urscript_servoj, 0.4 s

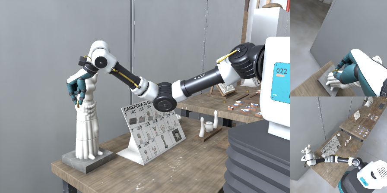R joints 41 46 86 19 -98 33, 501 -583 350, -3 1 -100, 68 -73 -2, 0, tips 16 37 124, 16 55 126, 6 44 66, -10 42 59, -22 41 53. Torso joints 358. Base. Camera 731 347 585, -49 -84 -22, -87 50 1
servoj([0.7108, 0.8060, 1.4966, 0.3373, -1.7105, 0.5786])
rq_move(255)
set_thumb([0.016, 0.037, 0.124])
set_index([0.016, 0.055, 0.126])
set_middle([0.006, 0.044, 0.066])
set_ring([-0.010, 0.042, 0.059])
set_little([-0.022, 0.041, 0.053])
set_torso([0.358])
set_base([0.000, 0.000, 0.0000])

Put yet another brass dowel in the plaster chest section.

servoj([1.1618, 0.7331, 1.1145, 0.0732, -1.7383, 0.4008])
set_thumb([0.017, 0.046, 0.122])
set_index([0.018, 0.045, 0.122])
set_middle([0.006, 0.045, 0.063])
set_ring([-0.011, 0.043, 0.055])
set_little([-0.022, 0.042, 0.052])
set_base([0.000, 0.000, 0.0005])
